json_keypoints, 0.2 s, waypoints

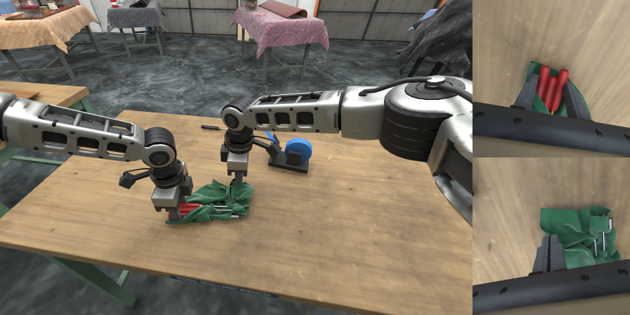R 495 13 890, 0 0 -100, -100 5 0, 2. L 407 164 866, 0 0 -100, 100 1 0, 41. Base. Camera 123 4 1317, 73 3 -68, 5 -100 0
{"right": {"points": [495.3, 13.7, 1010.0, 506.0, 12.9, 890.0, 484.2, 13.9, 890.0]}, "left": {"points": [407.2, 164.3, 985.5, 437.6, 164.3, 865.5, 376.5, 163.6, 865.6]}, "base": [0.0, 0.0, 0.000]}

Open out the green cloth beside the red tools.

{"right": {"points": [500.6, 17.5, 1010.7, 512.0, 16.9, 890.7, 489.1, 17.9, 890.8]}, "left": {"points": [407.0, 164.3, 985.6, 433.9, 164.3, 865.5, 379.5, 163.8, 865.7]}, "base": [-0.1, 0.1, 0.000]}
